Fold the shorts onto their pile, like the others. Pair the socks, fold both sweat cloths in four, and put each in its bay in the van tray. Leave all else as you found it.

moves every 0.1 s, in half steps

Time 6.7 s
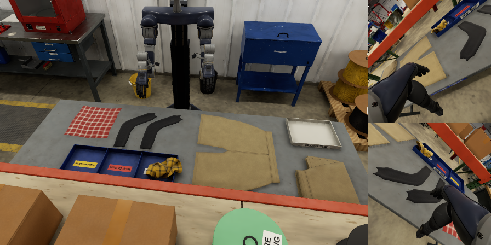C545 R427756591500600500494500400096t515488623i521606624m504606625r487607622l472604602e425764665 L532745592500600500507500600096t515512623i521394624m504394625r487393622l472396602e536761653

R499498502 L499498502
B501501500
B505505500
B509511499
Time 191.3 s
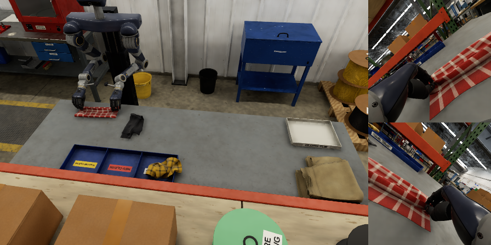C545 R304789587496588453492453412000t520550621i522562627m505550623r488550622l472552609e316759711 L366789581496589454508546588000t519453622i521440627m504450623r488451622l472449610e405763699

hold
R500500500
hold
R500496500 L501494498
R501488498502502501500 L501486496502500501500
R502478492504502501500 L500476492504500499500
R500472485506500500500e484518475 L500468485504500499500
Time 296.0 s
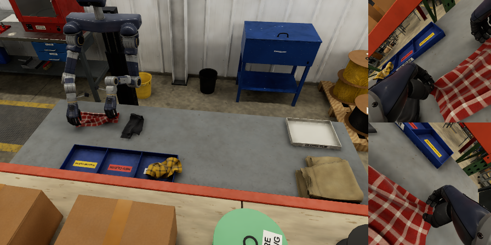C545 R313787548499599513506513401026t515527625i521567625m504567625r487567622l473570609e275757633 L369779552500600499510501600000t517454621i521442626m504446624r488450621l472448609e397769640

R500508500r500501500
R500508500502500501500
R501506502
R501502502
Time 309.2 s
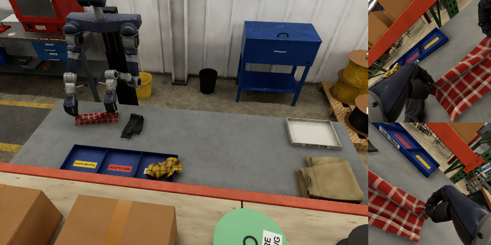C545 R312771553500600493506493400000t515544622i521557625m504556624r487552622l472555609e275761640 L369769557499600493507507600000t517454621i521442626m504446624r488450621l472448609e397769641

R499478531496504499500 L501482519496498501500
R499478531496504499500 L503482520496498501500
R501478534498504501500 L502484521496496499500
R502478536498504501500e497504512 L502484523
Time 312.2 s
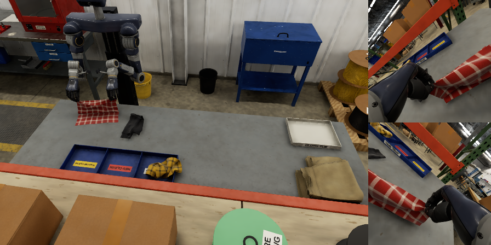C545 R308762578501597478503478403000t515544622i521557625m504556624r487552622l472555609e285772668 L368762580501598478496522598000t517454621i522442626m504446624r488450621l472448609e401772663

R496506520494498500500 L498508529494496500500
R498508520494496500500 L498510529494498500500
R498510520494496498500 L499510527494498500500
R496512520494498498500 L499512525494496500500
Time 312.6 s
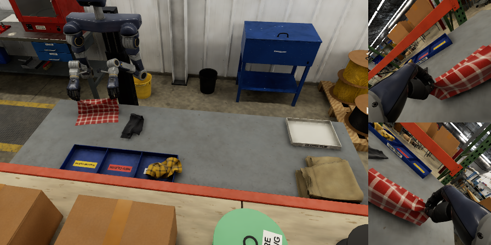C545 R308764583502596473506473404000t515544622i521557625m504556624r487552622l472555609e294772680 L368765586501596473494527596000t517454621i522442626m504446624r488450621l472448609e404772673

R497514518494498500500 L497516524494498498500
R497518516494498500500 L498518522492498498500
R499518516492498500500e562482553 L499518518492498500500
R502516515e555480547 L499518516
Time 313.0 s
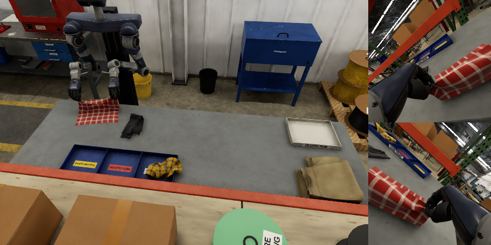C545 R307768586503595468507468406000t515544622i521557625m504556624r487552622l472555609e307770692 L367768591502595468493532594000t517454621i522442626m504446624r488450621l472448609e409769682

R500512513496500501500e536482533 L500514515496500501500
R499510510 L499508510
R498506506498500499500 L498504506
hold
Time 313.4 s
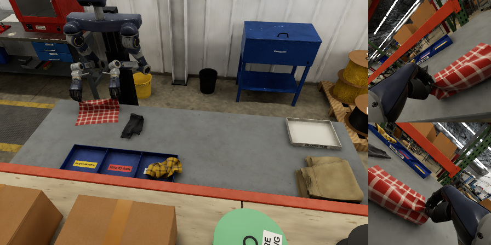C545 R307770588503594465507465407000t515544622i521557625m504556624r487552622l472555609e313767697 L367771593502594466493534594000t517454621i522442626m504446624r488450621l472448609e411767687

hold
hold
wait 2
R502498494502500501500 L500498494
R504500487 L500498485502498499500
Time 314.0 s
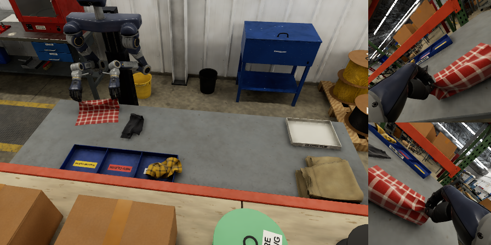C545 R307770587503594466507466406000t515544622i521557625m504556624r487552622l472555609e311767696 L367771592502594466493534594000t517454621i522442626m504446624r488450621l472448609e410768686

R504502478504500499500 L500500479504498499500
R504500472506500500500 L501500475504500499500
R503500470508498502500 L502500471506500500500
R503502470508500502500 L504502472506498500500
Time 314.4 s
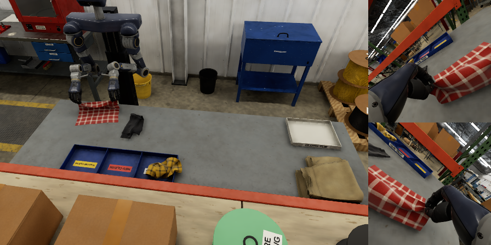C545 R308771581502595470508470405000t515544622i521557625m504556624r487552622l472555609e301771686 L367771586503595470492530595000t517454621i522442626m504446624r488450621l472448609e407770679

R502504471506500500500 L504502472504498499500
R503506474506500500500 L503502474506500500500
R503506474506500500500 L505502474506500502500
R503506474506500500500 L505506474506500502500
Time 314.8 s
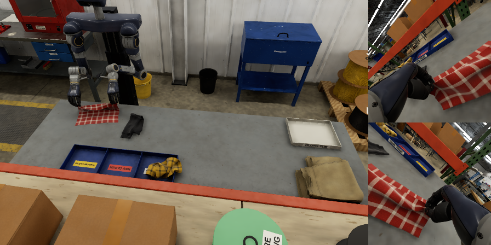C545 R309772576502597475508475404000t515544622i521557625m504556624r487552622l472555609e289772675 L368772581503597474492526596000t517454621i522442626m504446624r488450621l472448609e403772672

R503508474506500500500 L503510474506500500500
R503510474506500500500 L503512476506500500500
R501512473506500502500 L501512475508500500500
R503512476506500502500 L501514475508500502500
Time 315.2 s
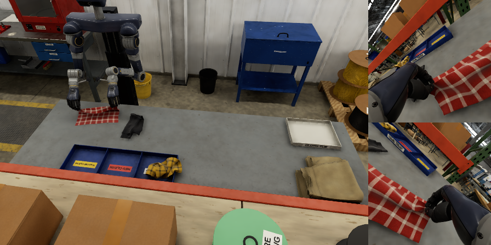C545 R309775569501598481508481402000t515544622i521557625m504556624r487552622l472555609e282771665 L368775574503598481492519598000t517454621i522442626m504446624r488450621l472448609e401772665

R503514476506500500500 L503516476506500502500
R503516476506500500500 L503516476504500501500
R504516478506498502500 L503516476504500499500
R502518480504500501500 L502518478506500500500
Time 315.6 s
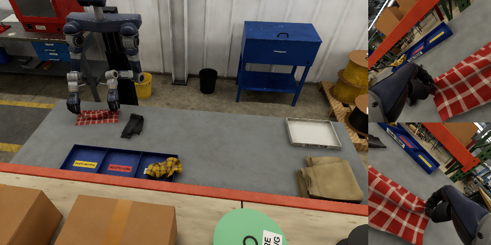C545 R310779563501599486508486401000t515544622i521557625m504556624r487552622l472555609e278769658 L369779568502599485492515599000t517454621i522442626m504446624r488450621l472448609e400772660

R501520482504500499500 L502518480506500502500
R501520482506500500500 L501518482504500501500
R501520482506500502500 L501520484504500499500
R501522484506500502500e487490480 L500522485506500502500
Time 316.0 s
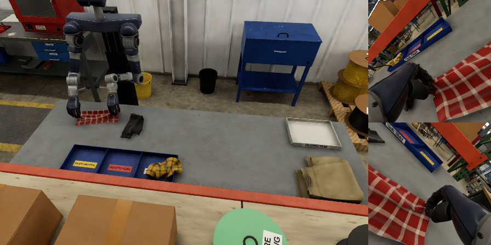C545 R310783559501600491508491401000t515544622i521557625m504556624r487552622l472555609e276767653 L369783564502599490492510599000t517454621i522442626m504446624r488450621l472448609e399772656

R501522488504500499500e488492484 L501520488506500502500
R500518492504500499500e495496488 L503518490504500499500
R499514496504500501500 L502514494504500501500
R501510498502500501500 L502510499
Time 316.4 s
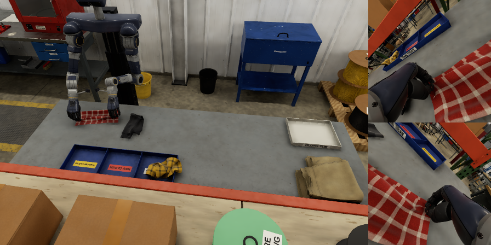C545 R310788556501600494508494401000t515544622i521557625m504556624r487552622l472555609e274766651 L369787562501600494492506599000t517454621i522442626m504446624r488450621l472448609e398772654

L502504501
hold
hold
hold
R501502498502500501500 L501504496502500499500
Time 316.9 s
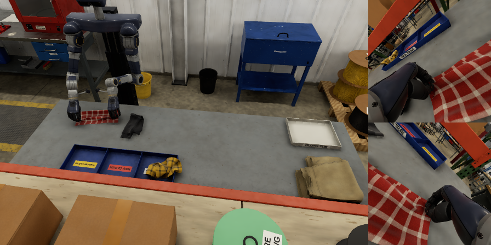C545 R310789556501600495508495400000t515544622i521557625m504556624r487552622l472555609e274766651 L369788561501600494492506599000t517454621i522442626m504446624r488450621l472448609e399772654

R502506494504500501500 L500510492504502499500
R501506488504500501500t501505498i500495498m500499500r500502500l500502500 L501508488506502502500t502478488i498519492m500505497r500498500l500497500
R500500485504500501500t500495501i500501500m500503501r500507500l500506500 L502502486506500502500t500496498i499508496m500499499r500494500l500493500
R501490490t500481502i500512501m500513501r500514500l501512500 L501492488t499518503i500492499m500487501r500487500l500485500
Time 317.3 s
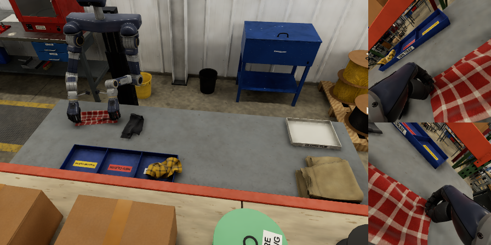C545 R310790554500600498508498400000t515543622i521557625m504556624r487554621l473557609e274764647 L370790559500600498492502600000t516454621i521441626m504445624r488448621l472445609e398771650

R500482494t500488502i500505501m500505501r500508500l500507500 L500482494t499513503i500500499m500495501r500492500l500493500
R501478498498500499500t500485501i500511500m500510500r500510500l500511500 L501476498498500499500t499522503i500490500m500489501r500488500l500491500
R501476502496500499500t500496500i500502500m500502500r500504500l500505500 L499476502496500499500t500508501i500497500m500497500r500495500l500496500
R501474502496500499500t500489500i500510500m500510500r500511500l500511500 L499474502494500500500t500512500i500489500m500489500r500489500l500489500
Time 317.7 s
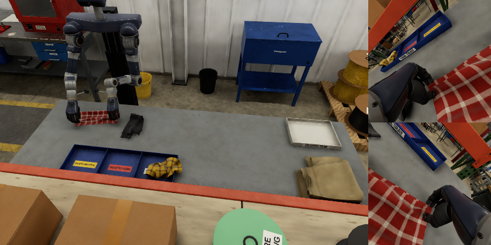C545 R310785553500600497508497400026t515527624i521567625m504567625r487567622l473569609e273763645 L370786557501600497492503600024t515473625i521435625m504434625r488434621l472433609e397771648

R499476502496500501500t500497500i500503500m500503500r500503500l500503500 L499474502t500501500i500497500m500498500r500497500l500496500
R501474502496500501500t500492500i500508500m500508500r500508500l500508500 L501476502496500499500t500509500i500490500m500491500r500490500l500490500
R503474505496500499500t500497500i500502500m500502500r500502500l500503500 L501476502496500499500t500503500i500497500m500497500r500497500l501497500
R503476505t500494500i500506500m500506500r500506500l500506500 L501476504t500507500i500493500m500492500r500492500l501492500
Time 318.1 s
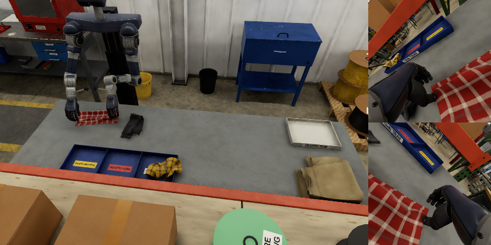C545 R311780553500600494508494401040t515520624i521574626m504574625r487575622l473577609e273763644 L370780557501600494492506600039t515480625i521426625m504426625r488426622l472424609e397771647

R500478506498500499500t500497500i500503500m500503500r500503500l500503500 L500476506498500499500t500502500i500498500m500497500r500498500l500498500
R500480506t500496500i500504500m500504500r500504500l500504500 L500478508498500499500t500505500i500496500m500495500r500495500l500495500
R498482506498500501500t500497500m500503500r500503500 L500480508498500499500i500497500
R501486504i500502500m500502500 L498486506
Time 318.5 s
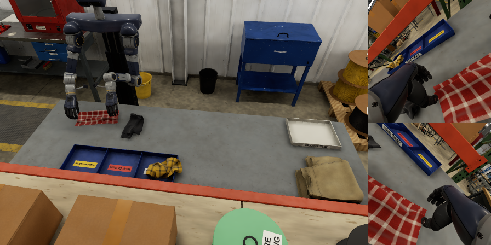C545 R310776554500600492508492401048t515515624i521578626m504579625r487579622l473581610e272762644 L370775559501600493492507599048t515484625i521422625m504421625r488421622l472419609e397771646

R501490504 L499490504
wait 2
R499498502
hold
L499498502498502501500i500501500m500501500r500501500
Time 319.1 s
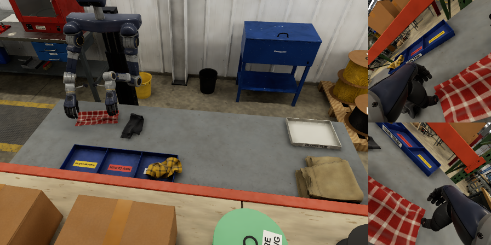C545 R310774554500600492508492401050t515514624i521579626m504579625r487580622l473581610e272762643 L369774559501600493492507599050t515485625i521421625m504421625r488420622l473418609e397770645

R491494504498502499500 L497498503498508501500
R477488506 L492496506500514500500t500499500i500500501m500500501r500502500l500502500
R468486509498502499500e486500513 L484496506500522500500t500494499i500502500m500501500
R463484512496504499500 L480496505500530500500t500497500m500503500r500502500l500502500
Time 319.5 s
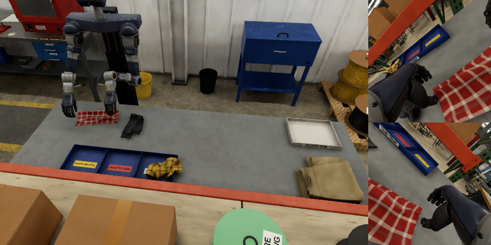C545 R306772555500600491507491401050t515514624i521579626m504579625r487580622l473581610e271762645 L367774559500600492503508600048t515484624i521422626m504421626r488422622l473420609e397770646

R461482514496504499500 L479496506500532500500t501494499i500504499m500503499
R459482513 L479496508500532500500t500500501i500502500m500503500r500502500l500502500
R461484514498502499500 L477498508500532500500t500496500i500502500m500501500
R464484515496504499500 L477498506501532502500t500501500m500501500r500502500l500502500
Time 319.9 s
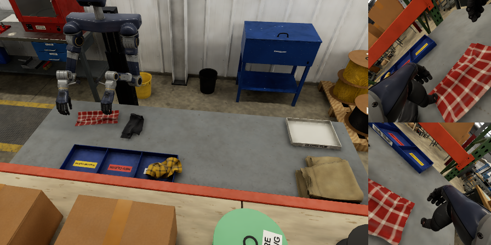C545 R297769557501599488505488401050t515514624i521579626m504579625r487580622l473581610e269763649 L362773560498600492528508596041t515480625i521425625m504425625r488424622l472422609e398770645

R464484515 L477498506501532502500m500501500
R465484513498502501500 L477500506500532500500
R468486511498502501500 L476500505500530500500
R467486513498504499500 L475498507500530500500
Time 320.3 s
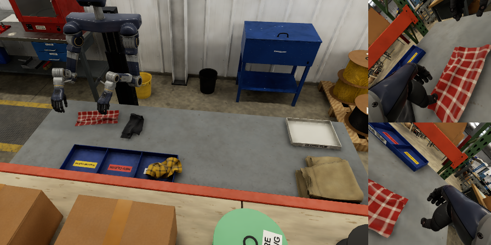C545 R289766560501599486503486401050t515514624i521579626m504579625r487580622l473581610e269764653 L356773561496600494550507586040t515481624i521426625m504425625r488425622l472423609e398770643

R469484514498504499500 L475500507500532500500
R470484516 L471500506502532501500
R472488517498502499500 L471502508502532501500
R474488517 L469502508500532500500
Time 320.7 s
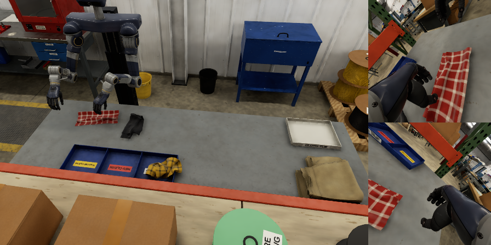C545 R282763563501599485500485401050t515514624i521579626m504579625r487580622l473581610e268765655 L350774563495600496570506571040t515481624i521426625m504426625r488425622l472423609e398769639

R475488520498502501500 L469504506500530500500
R475488520498502501500 L469506506501530498500
R475486520e491500510 L469508508501532498500
R475486520500502500500e489498509 L468508509500532500500
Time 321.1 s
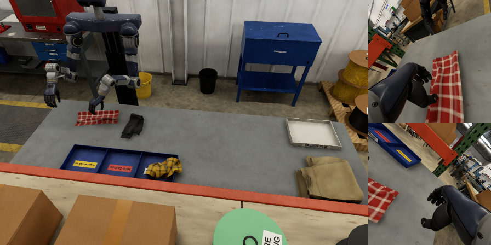C545 R277761566500599483499483401050t515514624i521579626m504579625r487580622l473581610e268765658 L344775564496600497584505555040t515481624i521426625m504426625r488425622l472423609e397767634

R477486522498504499500e495500511 L468510509502532501500
R476488524 L471512508502532499500
R474488524500502500500 L473516507501530498500
R474484524500504500500 L473522507501530498500
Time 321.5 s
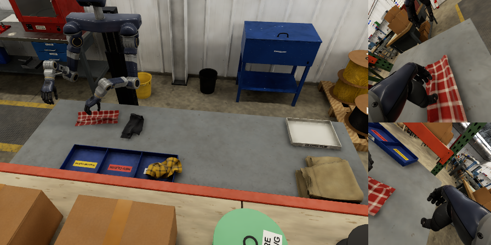C545 R271758571500598482497482402050t515514624i521579626m504579625r487580622l473581610e267766661 L336778565496600499595504530040t515481624i521426625m504426625r488425622l472423609e396765629

R478486525500506500500 L477532508501528498500
R482488526 L481538507500524500500
R488490521500502500500 L486532504500518500500
R492492514500504500500 L493522504500512500500
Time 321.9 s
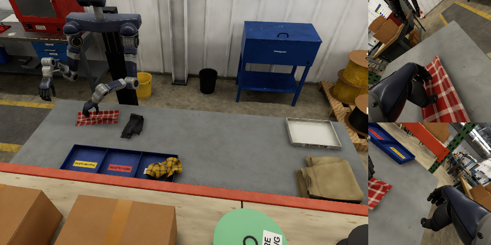C545 R266755576500598482494482402050t515514624i521579626m504579625r487580622l473581610e267766663 L331786566498600501599502511040t515481624i521426625m504426625r488425622l472423609e395763627

R498496508 L497512503498506499500
hold
hold
hold
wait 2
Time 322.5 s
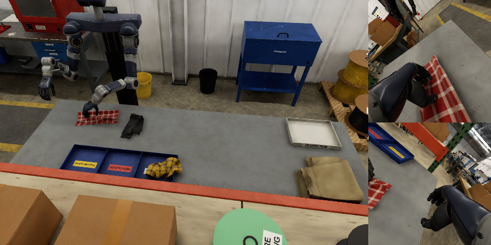C545 R266755577500598482493482402050t515514624i521579626m504579625r487580622l473581610e267766663 L330788566498600500600502509040t515481624i521426625m504426625r488425622l472423609e395763627

L500506500
L498514499
L498518501
L499516502
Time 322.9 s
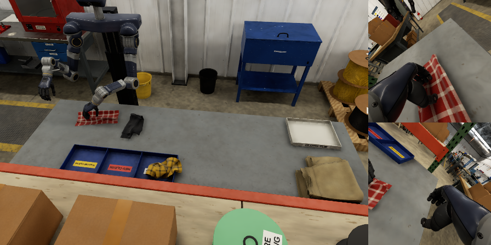C545 R266755577500598482493482402050t515514624i521579626m504579625r487580622l473581610e267766663 L330790566498600500600502509040t515481624i521426625m504426625r488425622l472423609e395764628

L501512502
L501510502
hold
R500500500
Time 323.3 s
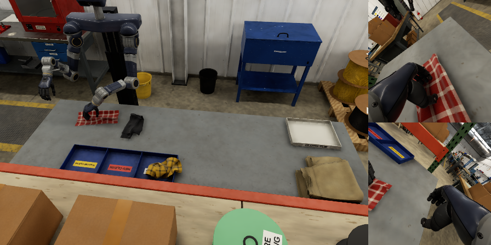C545 R266754577500598482493482402050t515514624i521579626m504579625r487580622l473581610e267766663 L330791566498600499600502509041t515481624i521426625m504426625r488425622l472423609e395764628

L501508502502500501500t500498500i500501500m500501500r500506500l500506500
Lt501493500i500504500m500502500
L503508503t501486498i500507499m500504499
Lt502479496i500510498m500506499l500502500
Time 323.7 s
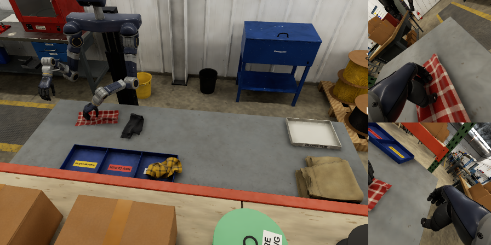C545 R265755577500598482493482402050t515514624i521579626m504579625r487580622l473581610e267766663 L330791566498600500600502509033t515476624i521429625m504428625r488431622l472428609e394764628

Lt502481496i500510498m500506499r500503500l500503500
Li500509498m500506499r500504500l500504500
Lt500494498i500507499m500505499r500505500l500505500
Lt499500500i500503500m500503500r500505500l500505500
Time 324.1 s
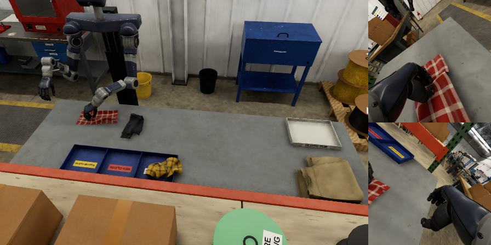C545 R265755577500598482493482402050t515514624i521579626m504579625r487580622l473581610e267766663 L330792566498600500600502509006t517458620i521440623m504436623r488435622l472433609e395764628

L504506501t499504502i500500501m500501501r500504500l500504500
Lt499507503i500498502r500503500l500503500
L503508503t499507503m500499502r500503500l500503500
hold
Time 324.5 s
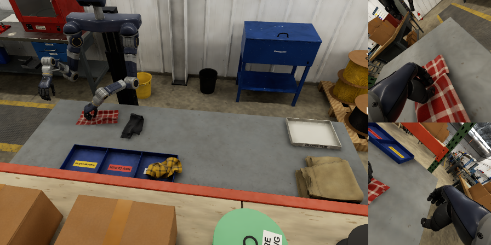C545 R265755577500598482493482402050t515514624i521579626m504579625r487580622l473581610e267766663 L330792566497600500600503509009t516463622i521441624m504438624r488440622l472438609e395764628

Lt499505501i500496501r500499500l501500500
Lt499506502i500496501r500497500l500497500
L504508501t499507502i500495501m500498501r500495500l500495500
Lt500506502r500499500l500499500
Lt500498500i500500501m500500501r500504500l500503500
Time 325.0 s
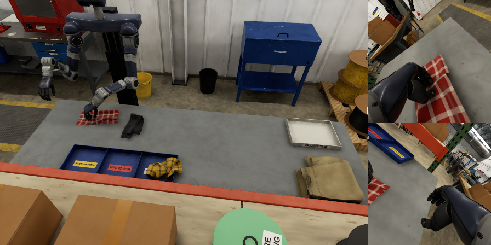C545 R265755577500598482493482402050t515514624i521579626m504579625r487580622l473581610e267766663 L330792566497600500600503509013t515466623i521438624m504437624r488436622l472434609e395764628

Lt501490497i500505499m500502499
L503508503t502484495i500508498m500504499
Li500508498m500504499r500502500l500502500
Lt501490496
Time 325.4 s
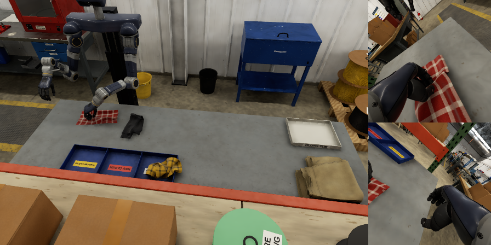C545 R265755577500598482493482402050t515514624i521579626m504579625r487580622l473581610e267766663 L330792566497600500600503509002t516458621i521442624m504440624r488441622l472439609e395764628

Lt501490496i499506498m500503499r500502500l500502500
L503508503l500502500
Lt501492498i500505499m500503500
Lt501494498m500502500r500501500
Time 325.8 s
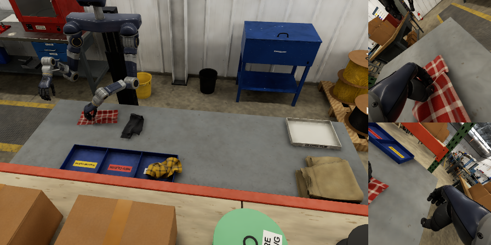C545 R265755577500598482493482402050t515514624i521579626m504579625r487580622l473581610e267766663 L330792566497600500600503509001t516458621i520442624m504441624r488443622l472441609e395764628

Lt501495498i500504499
Lt500496499i500504499r500502500l501502500
Lt500499500i500502500m500501500
Lt500498500
Lt501491497i500505499m500502500
Lt501486494i499508497m500504499
Lr500501500
Lt501486494i499509497
Lm500504499
Lr500501500
Li500509497l500501500
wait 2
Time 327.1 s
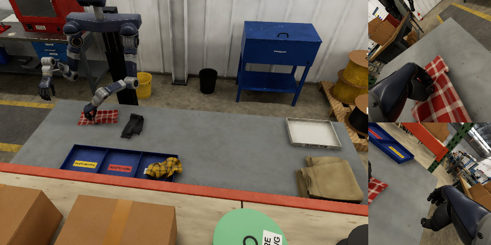C545 R265755577500598482493482402050t515514624i521579626m504579625r487580622l473581610e267766663 L330792566497600500600503509000t516458622i521443624m504443624r487445622l473444609e395764628

L505498504
L508486502501500496500
L508468500r500501500
L510452501
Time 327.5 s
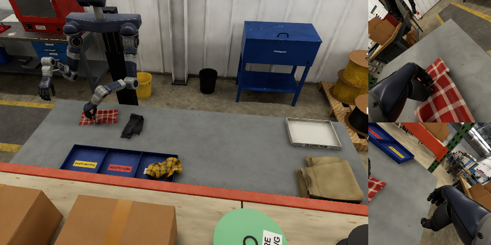C545 R265755577500598482493482402050t515514624i521579626m504579625r487580622l473581610e267766663 L331787566499600500600501509000t516458622i521443625m504443625r487445622l473444609e395763627

L512450503
L514454502
L515456500
L516458501500498500500
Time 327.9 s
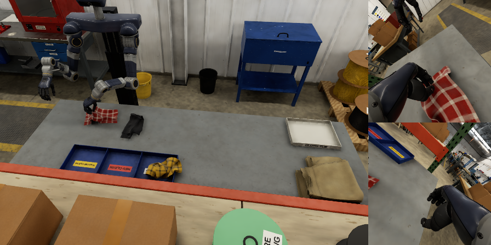C545 R265755577500598482493482402050t515514624i521579626m504579625r487580622l473581610e267766663 L334777566499600500600501509000t516458622i521443625m504443625r487446622l473444609e395761624

L518458501499496502500
L521456500
L520458502499496502500
L520458504501496502500
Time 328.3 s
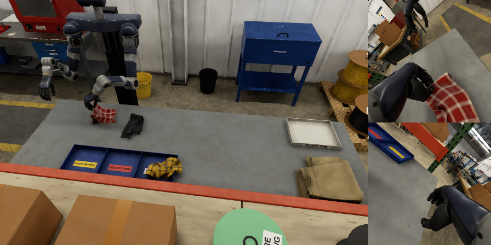C545 R265755577500598482493482402050t515514624i521579626m504579625r487580622l473581610e267766663 L338768566497600500599503512000t516458622i521443625m504443625r487446622l473444609e395760622

L520458502501494504500
L519456499499492504500t502486494m500504498
L519454499499490502500
L519452499499486504500
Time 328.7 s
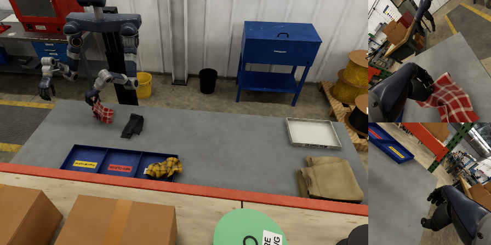C545 R265755577500598482493482402050t515514624i521579626m504579625r487580622l473581610e267766663 L342758566494600499598506519000t516458622i521443625m504443624r487446622l473444609e396758619

L520454497498482506500
L521456498498480506500
L520460495499478504500
L518464495499476504500
